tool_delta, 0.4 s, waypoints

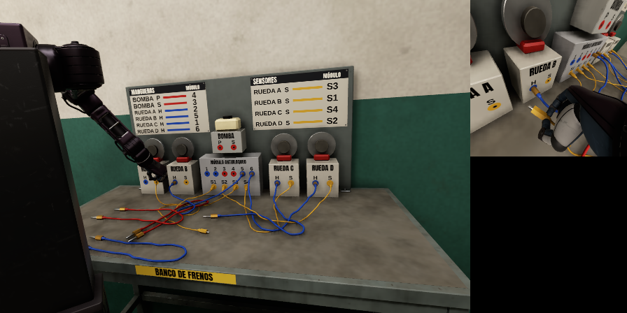R -352 328 1067, -29 89 35, 94 21 26, 1, tips 15 28 91, 16 46 92, 6 37 52, -8 36 47, -18 36 42. Base. Camera 423, -2 22 97, 100 7 0

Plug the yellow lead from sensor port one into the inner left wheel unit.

R481541478505502533499t501506497i501495497m500500500r500500500l500500500 B500500500
